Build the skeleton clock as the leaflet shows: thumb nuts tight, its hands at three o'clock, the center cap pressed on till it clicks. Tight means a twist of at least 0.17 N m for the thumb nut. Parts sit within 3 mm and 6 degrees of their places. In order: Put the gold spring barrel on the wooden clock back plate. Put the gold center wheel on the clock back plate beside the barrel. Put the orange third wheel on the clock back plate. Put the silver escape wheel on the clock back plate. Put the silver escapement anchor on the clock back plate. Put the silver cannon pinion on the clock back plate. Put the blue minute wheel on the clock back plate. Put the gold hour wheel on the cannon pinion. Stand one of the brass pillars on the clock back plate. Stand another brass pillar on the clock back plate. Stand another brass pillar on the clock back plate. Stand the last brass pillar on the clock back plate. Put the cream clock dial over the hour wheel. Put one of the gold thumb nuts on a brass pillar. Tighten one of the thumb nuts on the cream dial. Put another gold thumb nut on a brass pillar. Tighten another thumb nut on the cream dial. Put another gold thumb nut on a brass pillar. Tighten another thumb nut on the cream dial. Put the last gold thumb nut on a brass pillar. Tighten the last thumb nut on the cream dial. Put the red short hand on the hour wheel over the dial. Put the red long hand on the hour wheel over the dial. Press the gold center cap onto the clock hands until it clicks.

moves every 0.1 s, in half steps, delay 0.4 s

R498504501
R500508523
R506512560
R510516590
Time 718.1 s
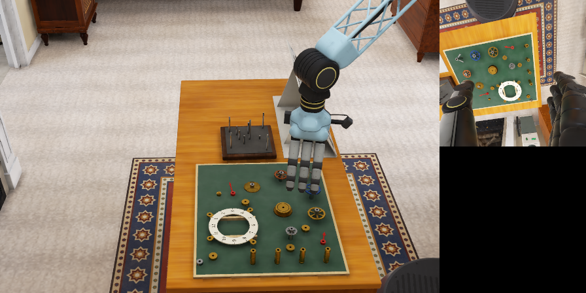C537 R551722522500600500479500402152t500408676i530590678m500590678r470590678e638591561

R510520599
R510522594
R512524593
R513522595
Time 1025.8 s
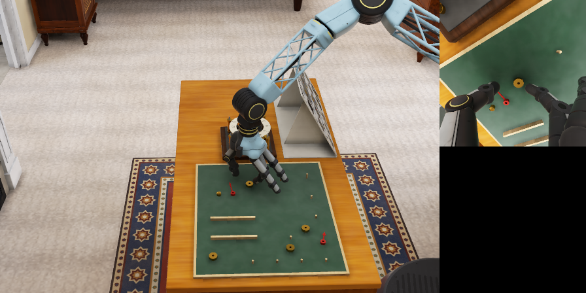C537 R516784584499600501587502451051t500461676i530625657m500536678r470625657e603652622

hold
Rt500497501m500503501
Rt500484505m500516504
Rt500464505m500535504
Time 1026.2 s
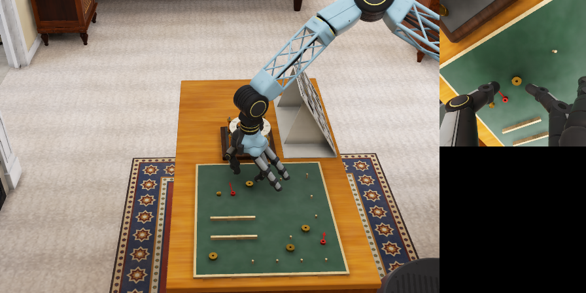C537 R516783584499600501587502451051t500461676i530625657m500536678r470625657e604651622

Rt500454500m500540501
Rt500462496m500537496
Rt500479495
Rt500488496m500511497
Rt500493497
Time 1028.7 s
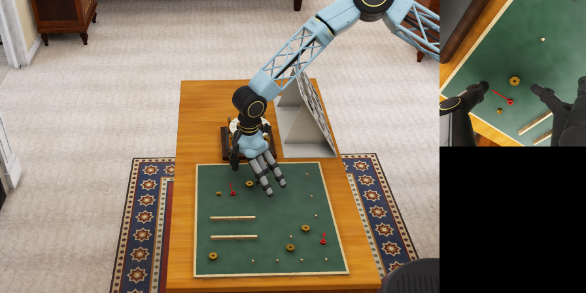C537 R517784584501600499567499426083t500441676i530625657m500547678r470625657e603649619

R501516497t500511486m500491489
R501518497t500511486m500491494
R499518498t500510490m500496498
R499518498t500507494m500497499
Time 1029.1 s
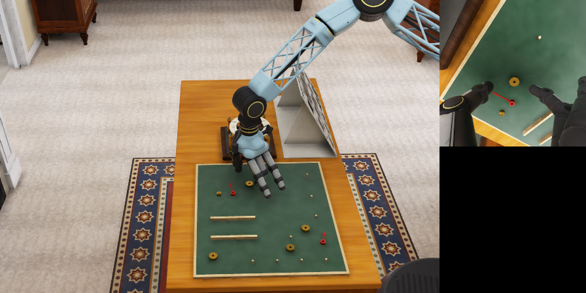C537 R518786584502600499562498422064t500452674i530625657m500539669r470625657e602650618

R501516497t500505499m500498500
R502518499t500496507i500499502m500496499r500499501
R500520500t500492506i500501500m500499500r500500499
R497520502t500497499r500500499
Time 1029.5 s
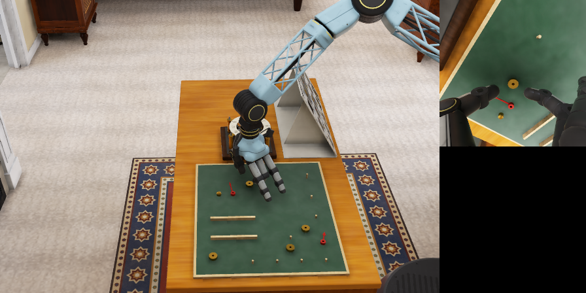C537 R518788583502600499562498421041t500466658i530625657m500530660r470625657e601651618

Rt500503496r500501499
hold
Rt500503499
Rt500503500
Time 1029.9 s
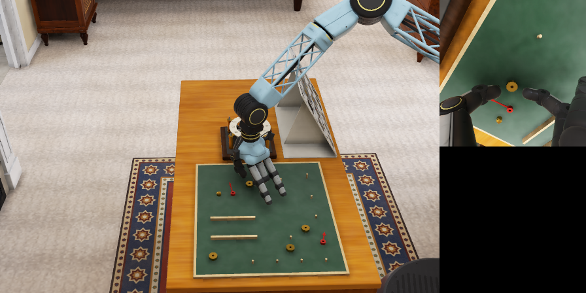C537 R519792583502600499562498421042t500463661i530625657m500528660r470623657e601653618

R497504499
R500510500
R500516500
R500520500
R497520499
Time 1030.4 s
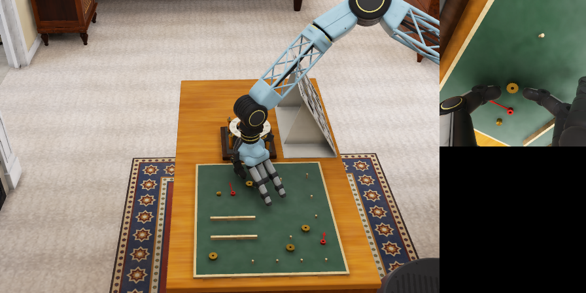C537 R518792583502600499562498421037t500468658i530625656m500528660r470625657e600653618

R498518501
R498516501
hold
hold
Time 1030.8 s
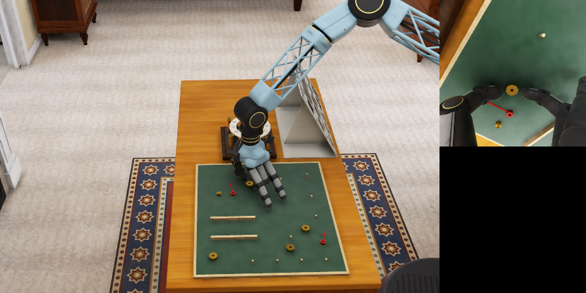C537 R519794583502600499562498421036t500469658i530625656m500528660r470625657e600655618

hold
Rt500503500m500497500
R497506499t500501499i500498501m500498499r500499501
Rt500503499i500494505m500495498r500493506
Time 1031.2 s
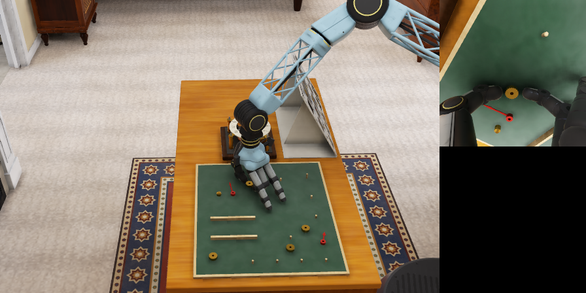C537 R519796583502600499562498421036t500469658i530625656m500528660r470625657e599656618

Ri500493506m500495499
R497504499i500492506m500496499r500492506
Rt500503500i500492506r500492506
Rt500501501i500507494m500503502r500505496
R497504502i500510492r500509493
Rr500509492
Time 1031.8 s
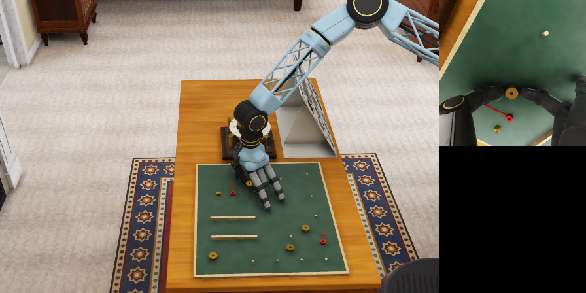C537 R519797583502600499562498421028t500472657i530618662m500523658r470618662e599656617

Ri500503498m500501500r500504497
Rt500499500
hold
hold
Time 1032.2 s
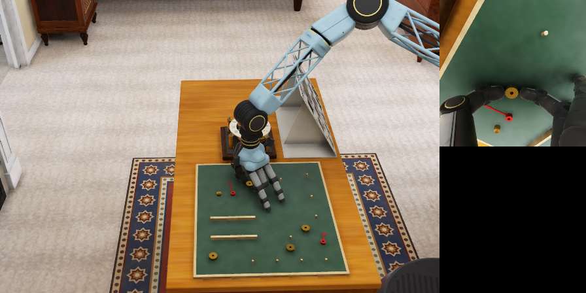C537 R519796583502600499562498421028t500473658i530624657m500525660r470623658e599656617

Rt500503500m500497500
Rt500505500i500501499m500495500
hold
Rt500504500m500495500
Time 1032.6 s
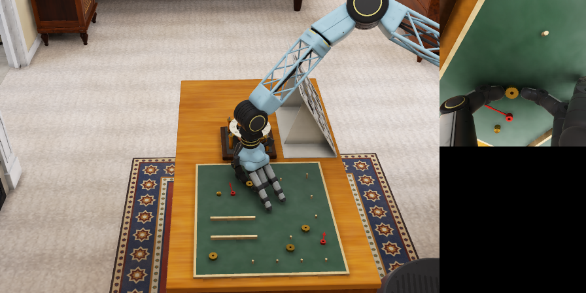C537 R519796583502600499562498421029t500473658i530624658m500525660r470625656e599656617

Rt500499500m500499499r500499501
Rt500500499i500499501m500496498r500495504
Rt500501499i500495504r500493506
Rt500503499i500492506m500495498r500493506
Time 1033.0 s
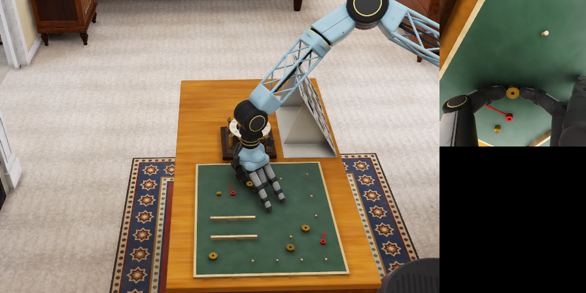C537 R519796583502600499562498421022t500476658i530623659m500521660r470625656e599656617

Ri500492506r500492506
Ri500492506r500492506
Ri500492506r500492506
Ri500492505r500492505
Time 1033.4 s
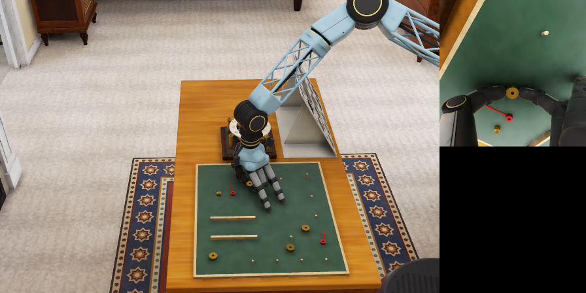C537 R519797583502600499562498421021t500476657i530618663m500520660r470619662e599656617

Ri500493505r500492505
R495504503i500492505r500492505
R495498503t500503499i500492505r500492505e510484505
R495492503e512480504
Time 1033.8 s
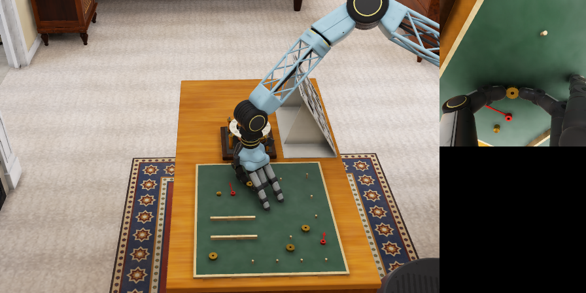C537 R519796582502600498562497421021t500476658i530614666m500520660r470614665e599656618

R495486503i500493504r500492505e513474502
R496484500i500494504m500495499r500492504e512470497
R497482499i500494503r500494503e513468499
R500486500e513472499
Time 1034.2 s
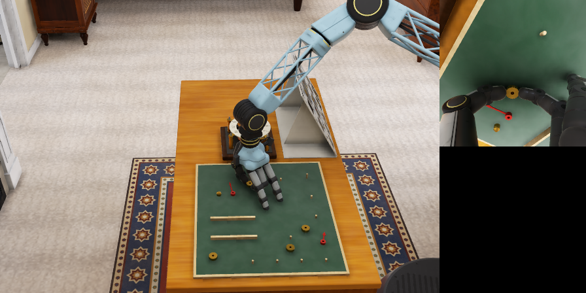C537 R519795583502600498562497421021t500476658i530608669m500520660r470608669e600656619

R498490501e512476500
Re510482501
hold
hold
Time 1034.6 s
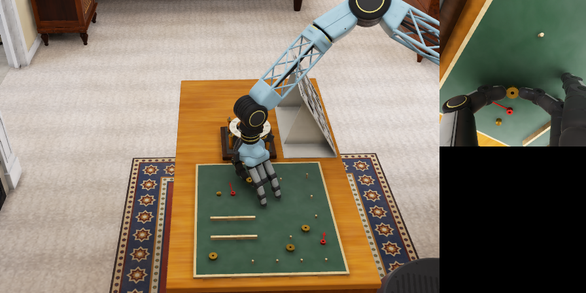C537 R519791583502600499562498421020t500476658i530600674m500520660r470601673e601653619

R488464514
R478426530
R472418547
R477446556
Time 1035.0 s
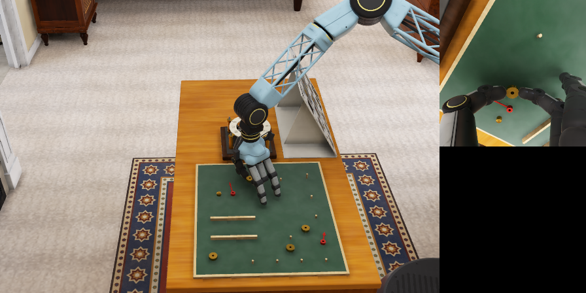C537 R519791583502600499562498421020t500476658i530600674m500520660r470600673e601653619

R473462560
R473464560
R476470566499500498500
R478482569497502499500
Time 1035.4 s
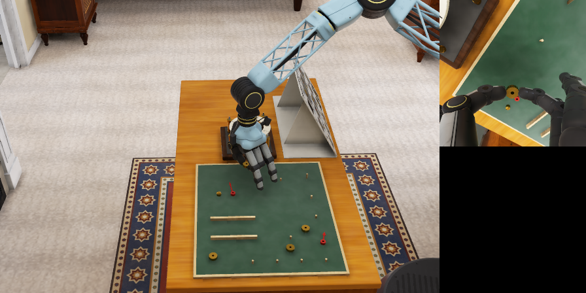C537 R515777590502600499562498421020t500476658i530600674m500520660r470600673e605648621

R477490574497504499500
R478490576499504498500
R479488573499502498500
R479492571499502498500e513512525
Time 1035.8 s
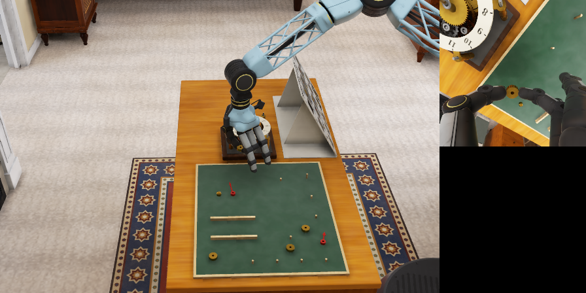C537 R509770605502600497561497421020t500476658i530600674m500520660r470600673e607649625

R483496561
R487504548
R490510534
R491512531
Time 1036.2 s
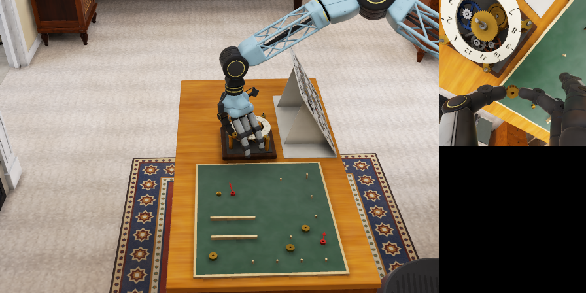C537 R506767618503600496560495420020t500476658i530600674m500520660r470600673e608654629

R494512529
R495514522
R494514517
R493514516
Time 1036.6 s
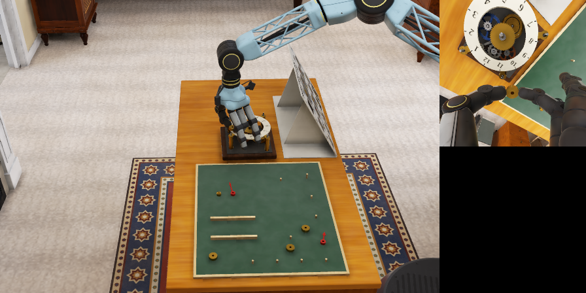C537 R504768627503600496560495420020t500476658i530600674m500520660r470600673e608657631

hold
R496506505
hold
hold
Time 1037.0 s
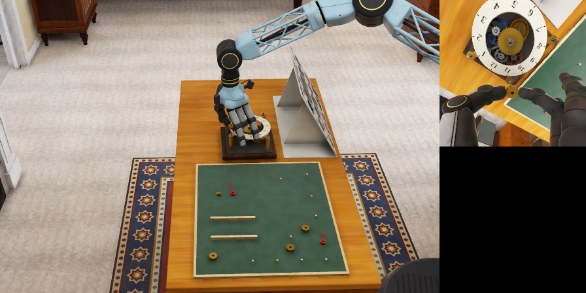C537 R504771630504600496560495420020t500476658i530600674m500520660r470600673e607660632

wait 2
R498514501
R498524501
R498526501
R498518501
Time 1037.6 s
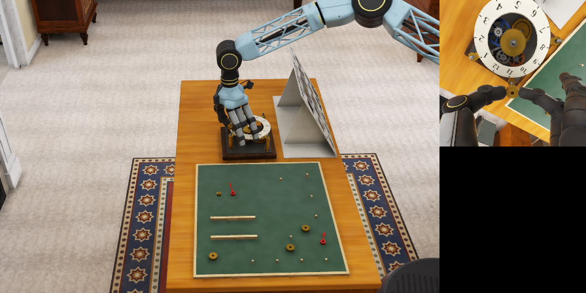C537 R504771630503600496560495420020t500476658i530600674m500520660r470600673e607660632

R498512501
hold
hold
hold
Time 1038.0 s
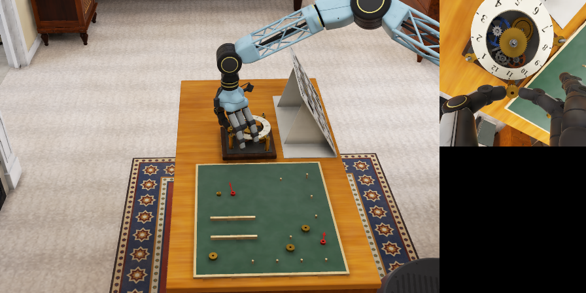C537 R504774630503600496560495420020t500476658i530600674m500520660r470600673e607662633

R496504498
R495506499
hold
R496506500
R496506500
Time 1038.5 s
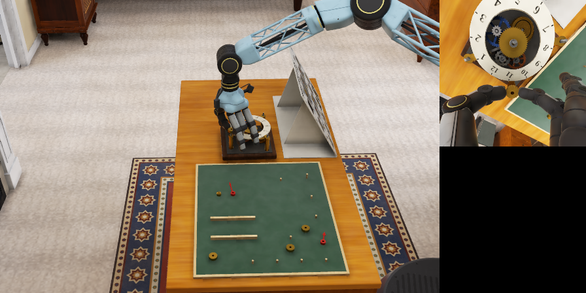C537 R504775630503600496560495420020t500476658i530600674m500520660r470600673e607662633

R497508499
R497508502
R497508502
R497508502
